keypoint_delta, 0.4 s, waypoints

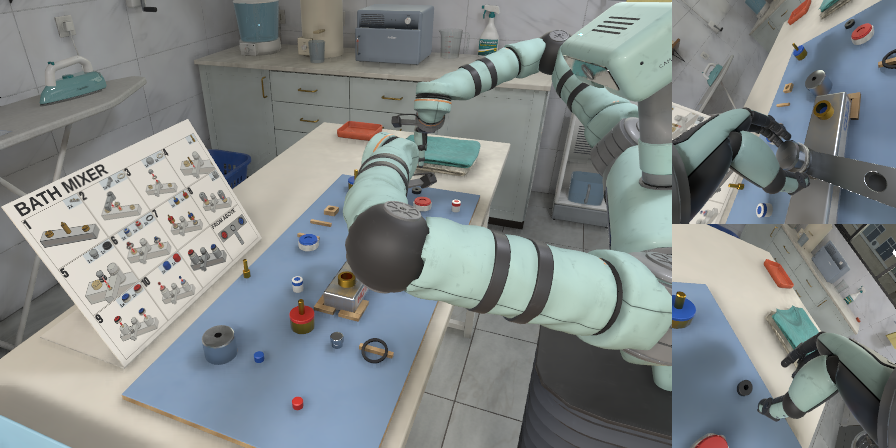R 194 476 1147, 0 100 0, 9 0 100, 33, tips 12 8 104, 12 70 106, 5 37 62. L 42 477 809, 0 100 0, 46 0 -89, 45, tips 13 -11 104, 20 -69 105, 5 -69 105. Base. Camera 587, -1 50 87, 100 3 0

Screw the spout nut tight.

R500500500500500496500500505t500500500i500500500m500500499 L501499502534501534464501467t500500500i500499500m500499500
